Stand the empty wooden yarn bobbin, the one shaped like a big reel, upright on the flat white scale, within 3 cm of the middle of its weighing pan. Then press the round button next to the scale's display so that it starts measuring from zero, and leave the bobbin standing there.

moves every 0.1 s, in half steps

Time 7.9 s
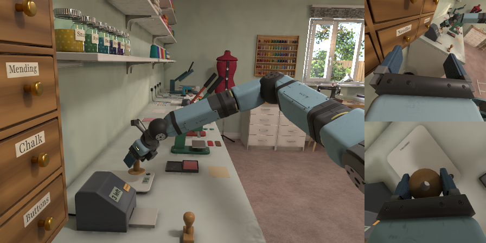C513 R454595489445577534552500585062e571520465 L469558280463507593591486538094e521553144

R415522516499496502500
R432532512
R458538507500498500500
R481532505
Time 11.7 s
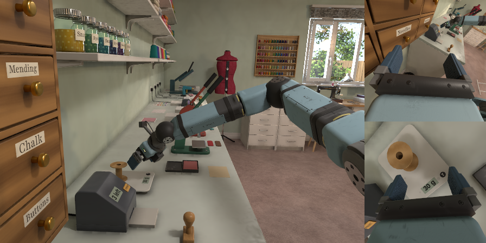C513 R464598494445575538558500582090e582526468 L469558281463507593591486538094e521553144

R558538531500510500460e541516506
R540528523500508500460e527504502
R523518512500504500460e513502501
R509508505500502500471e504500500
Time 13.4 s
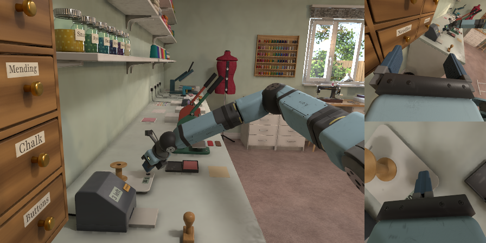C513 R466609506447574541562500578000e578530468 L469558281463507593591486538094e521553144

R499520502
R501512498 L500500500
hold
R500504500
hold
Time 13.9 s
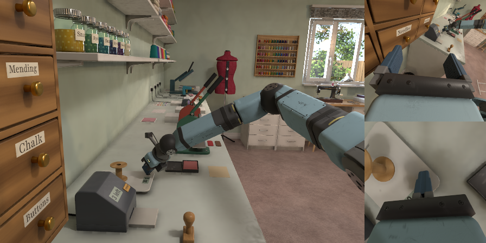C513 R466611505447574542562500578000e576530468 L469558281463507593591486538094e521553144

R500498500
R500480500
R504460498500500500540
R516442489500500500540e568562516
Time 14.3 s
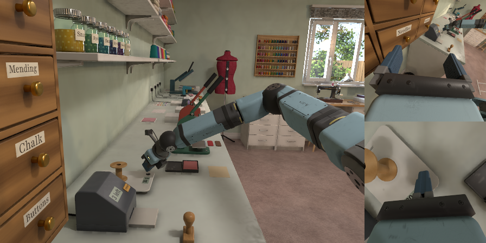C513 R466606505447574541562500578004e580530468 L468558281463507593591486538094e521553144

R527436479500500500540
R537438471500500500540e582666504
R542436463500500500540e563650490
R547446470500502500529e544600485
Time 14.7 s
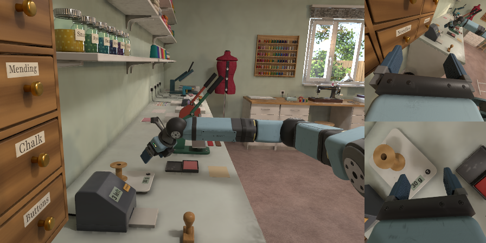C513 R473592499447574541562500579084e597561469 L468558281463507593591486538094e521553144

R535456477e528554489
R520476487
R507494497501500498500
hold
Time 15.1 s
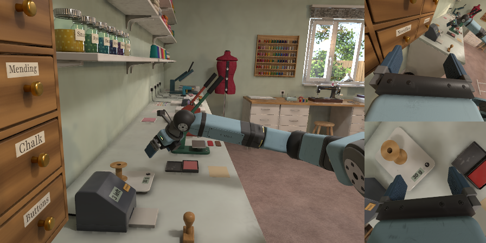C513 R478586496447574542562500578094e601568468 L469558281463507593591486538094e521553144

R500500500
hold
hold
hold
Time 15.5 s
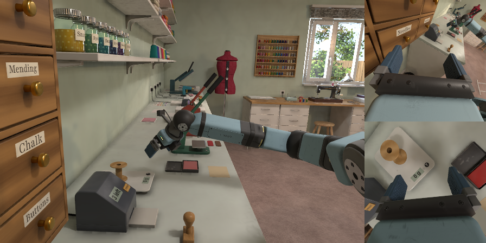C513 R478586495448574542562500578094e601568468 L469558281463507593591486538094e521553144

hold
hold
hold
hold
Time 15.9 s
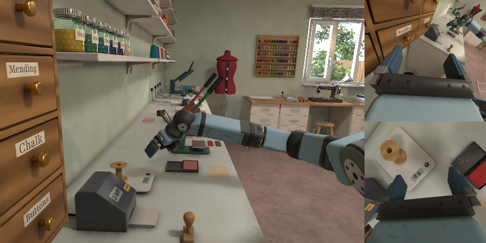C513 R478586495448574542562500578094e601568468 L469558281463507593591486538094e521553144

hold
hold
hold
hold
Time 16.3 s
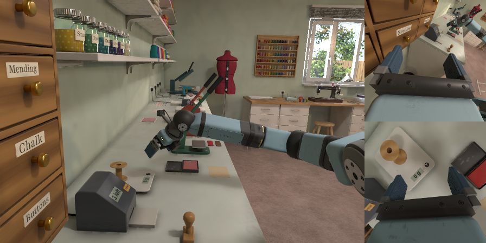C513 R478586495448574542562500578094e601568468 L469558281463507593591486538094e521553144

done
